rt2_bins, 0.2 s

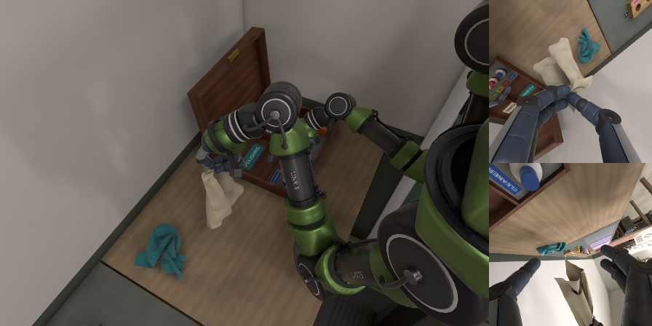R 416 -124 181, 12 81 -58, -91 32 26, 90, tips 0 -54 145, 12 52 147, -12 53 146. L 497 91 386, 36 1 -93, 68 68 27, 0, tips 0 3 145, 12 -9 146, -12 -10 145. Base. Camera 190 446 983, 33 -52 -79, -87 -50 -3

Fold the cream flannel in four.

0 129 129 127 129 127 129 73 128 128 128 128 128 128 128 128 128 128 128 131 128 127 128 255 128 128 128 128 128 128 128 128 128 128 128 128
